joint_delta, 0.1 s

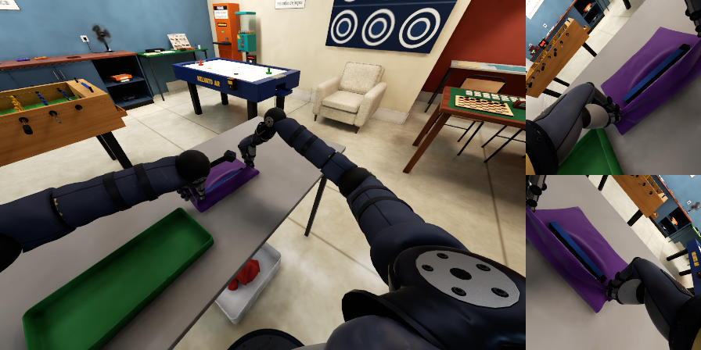R joints 61 39 -43 77 68 -75 -13, 657 -249 48, -3 -2 -100, 80 60 -3, 0, tips 16 41 126, 22 51 126, 4 48 126, -13 47 121, -28 49 109. L joints 89 10 -92 92 -128 90 -86, 566 -33 49, -1 0 -100, -98 -20 1, 0, tips 16 -41 126, 25 -51 126, 5 -50 126, -13 -47 122, -28 -49 109. Torso joints 628. Base. Camera 125 -39 487, 67 -34 -66, -46 -89 0

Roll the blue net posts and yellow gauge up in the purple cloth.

R515461491432486520471500t501521492i498489496m501494497r500500500l500501500 L491504491472490472482500t501478492i495513495m500507496r500499500l500500500 B500500500
